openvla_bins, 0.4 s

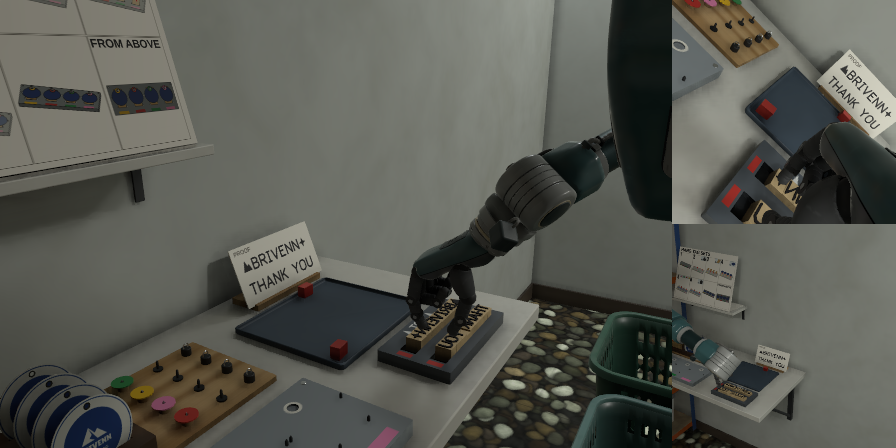R 140 137 749, 0 95 32, -91 -14 40, 15, tips 15 26 124, 15 68 125, 7 43 74, -10 41 66, -21 39 59. Base. Camera 412, -3 -96 -29

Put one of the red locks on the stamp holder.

108 128 129 126 75 111 42 128 128 128 128 128 128 128 128 128 128 128 128 128 128 128 128 128 128
